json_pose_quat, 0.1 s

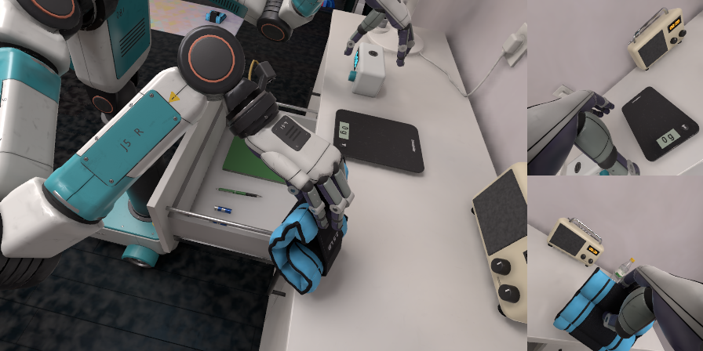R 534 -341 398, 33 -13 -93, 88 -32 36, 33, tips 16 28 122, 21 77 123, 4 76 123, -13 90 121, -27 78 107. L 623 55 418, 0 0 -100, -100 0 0, 93, tips 15 10 122, 21 -103 119, 4 -105 123, -13 -106 119, -28 -101 98. Camera 471 -587 738, -4 61 -79, 97 20 11
{"right": {"position": [0.534, -0.341, 0.398], "rotation": [0.151, 0.807, 0.562, 0.101], "gripper": 0.033, "thumb": [0.016, 0.028, 0.122], "index": [0.021, 0.077, 0.123], "middle": [0.004, 0.076, 0.123], "ring": [-0.013, 0.090, 0.121], "little": [-0.027, 0.078, 0.107]}, "left": {"position": [0.623, 0.055, 0.418], "rotation": [0.000, 0.707, -0.707, -0.001], "gripper": 0.093, "thumb": [0.015, 0.010, 0.122], "index": [0.021, -0.103, 0.119], "middle": [0.004, -0.105, 0.123], "ring": [-0.013, -0.106, 0.119], "little": [-0.028, -0.101, 0.098]}}

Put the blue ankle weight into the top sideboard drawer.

{"right": {"position": [0.514, -0.304, 0.401], "rotation": [0.124, 0.787, 0.598, 0.085], "gripper": 0.018, "thumb": [0.018, 0.058, 0.108], "index": [0.021, 0.063, 0.122], "middle": [0.004, 0.069, 0.122], "little": [-0.027, 0.077, 0.107]}, "left": {"position": [0.622, 0.055, 0.419], "rotation": [0.000, 0.707, -0.707, 0.000]}}
